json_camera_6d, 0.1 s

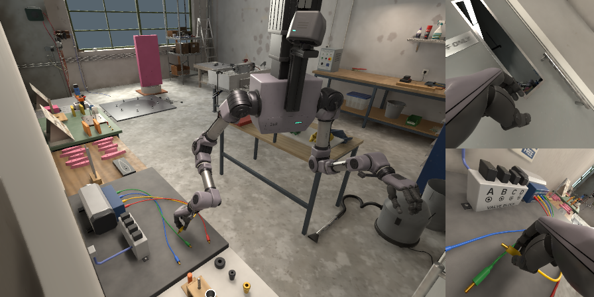R -202 392 1212, -4 90 43, -90 -22 38, 8, tips 15 34 124, 21 58 126, 5 55 125, -12 42 56, -28 40 52. L 657 222 870, 13 97 -20, -14 22 97, 38, tips 15 -21 125, 23 -73 125, 5 -73 125, -11 -40 66, -27 -38 59. Base. Camera 989, 1 -88 -48
{"right": {"position": [-0.202, 0.392, 1.212], "rotation": [-0.436, 0.371, -0.820, -0.899, -0.216, 0.380], "gripper": 0.008, "thumb": [0.015, 0.034, 0.124], "index": [0.021, 0.058, 0.126], "middle": [0.005, 0.055, 0.125], "ring": [-0.012, 0.042, 0.056], "little": [-0.028, 0.040, 0.052]}, "left": {"position": [0.657, 0.222, 0.870], "rotation": [-0.981, 0.100, -0.164, -0.139, 0.218, 0.966], "gripper": 0.038, "thumb": [0.015, -0.021, 0.125], "index": [0.023, -0.073, 0.125], "middle": [0.005, -0.073, 0.125], "ring": [-0.011, -0.040, 0.066], "little": [-0.027, -0.038, 0.059]}, "base": [0.000, 0.000, 0.000]}

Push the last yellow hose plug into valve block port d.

{"right": {"position": [-0.249, 0.382, 1.229], "rotation": [-0.542, 0.342, -0.768, -0.839, -0.267, 0.474], "gripper": 0.000, "thumb": [0.017, 0.052, 0.118], "index": [0.020, 0.047, 0.122], "middle": [0.005, 0.046, 0.121], "ring": [-0.011, 0.041, 0.056], "little": [-0.027, 0.040, 0.051]}, "left": {"position": [0.657, 0.222, 0.870], "rotation": [-0.981, 0.101, -0.164, -0.140, 0.218, 0.966], "gripper": 0.038, "thumb": [0.015, -0.021, 0.125], "index": [0.022, -0.073, 0.125], "middle": [0.005, -0.073, 0.125], "ring": [-0.011, -0.040, 0.066], "little": [-0.027, -0.038, 0.059]}, "base": [0.000, 0.000, 0.000]}
